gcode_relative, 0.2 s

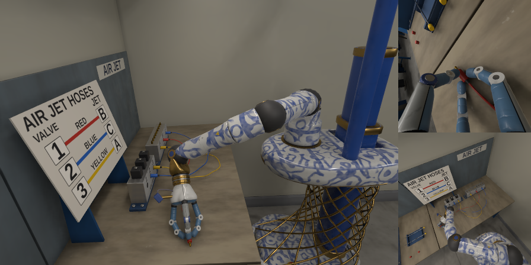R 530 386 13, -13 70 -71, 15 -69 -71, 18, tips 0 -19 147, 16 3 144, -16 2 144. Base. Camera 448 885 572, 5 -91 -41, -100 -3 -6

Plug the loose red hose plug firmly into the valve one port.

G91 G1 X0.0 Y0.0 Z-0.9 A0.0 B0.0 C0.0 S14.2
M100 (thumb) 0.0 2.0 0.0
M100 (index) -3.0 -4.9 -1.0
M100 (middle) 3.0 -4.9 -1.0
